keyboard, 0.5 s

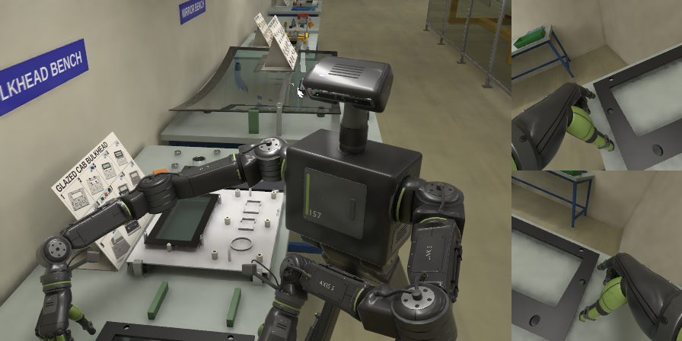R -399 802 773, 34 94 -4, -13 0 -99, 65, tips 15 -10 123, 16 98 126, 7 43 74, -10 41 66, -21 39 59. L -13 804 718, -34 94 5, 15 0 99, 67, tips 15 10 124, 15 -101 125, 6 -43 74, -10 -40 66, -22 -39 60. Base. Camera 846, -1 43 90, 100 1 0

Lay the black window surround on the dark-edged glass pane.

R> f13 L> a1 f13
